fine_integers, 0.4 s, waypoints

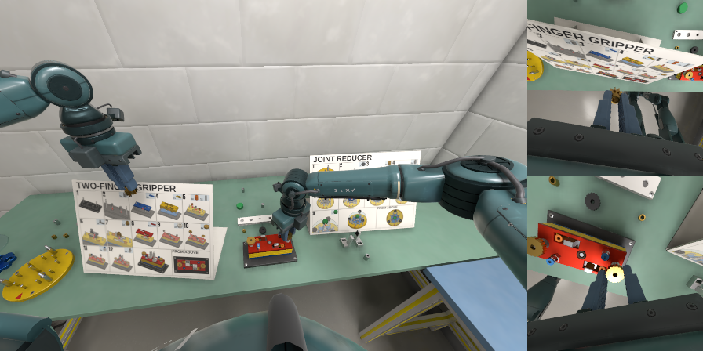R 448 -42 103, 0 0 -100, 70 -72 0, 26. L 393 349 329, 0 0 -100, -1 -100 0, 12. Base. Head 5 38. Camera 115 8 595, 78 7 -62, 9 -100 0
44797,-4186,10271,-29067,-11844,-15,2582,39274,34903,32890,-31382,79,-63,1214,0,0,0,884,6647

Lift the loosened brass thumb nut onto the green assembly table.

44797,-4225,10487,-29082,-11821,-17,11,39257,34908,32851,-31375,256,-20,20,0,-34,-1,879,6646
